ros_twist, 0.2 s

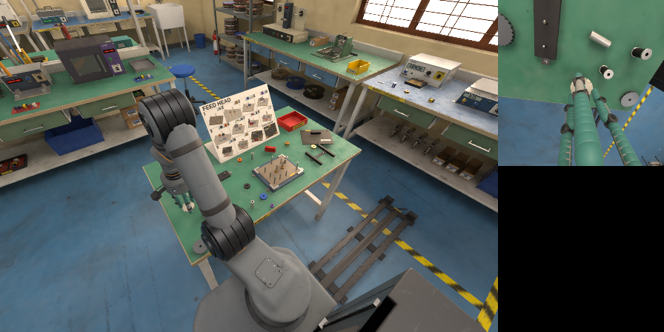R 522 60 51, 0 0 -100, -57 -82 0, 43. Base. Camera 5 123 761, 56 -40 -72, -58 -81 0

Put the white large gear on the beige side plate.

twist: {linear: {x: -0.021, y: -0.197, z: 0.086}, angular: {x: 0.00, y: -0.03, z: 0.08}}
gripper: {position: 0.035}
cmd_vel: {linear: {x: 0.000, y: 0.000}, angular: {z: 0.00}}
